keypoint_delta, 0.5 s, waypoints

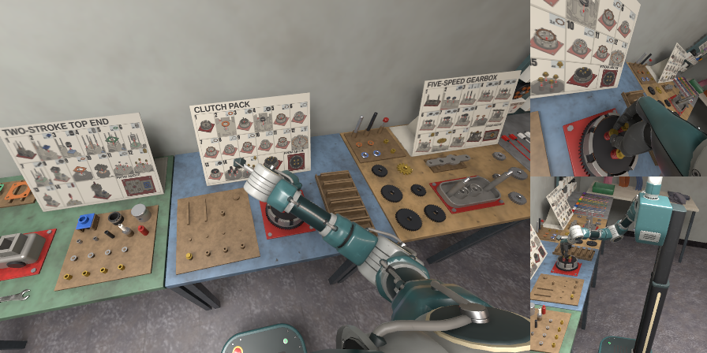R 52 623 396, 0 100 1, 66 -1 75, 1, tips 14 35 124, 17 57 125, 7 45 62, -10 43 56, -22 42 51. Base. Head -11 53. Camera 1527, 0 80 60, 100 0 0

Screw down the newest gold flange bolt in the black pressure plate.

R499498502505501489495501505t500498500i500502500m500500500r500500500l501499501 B500500500
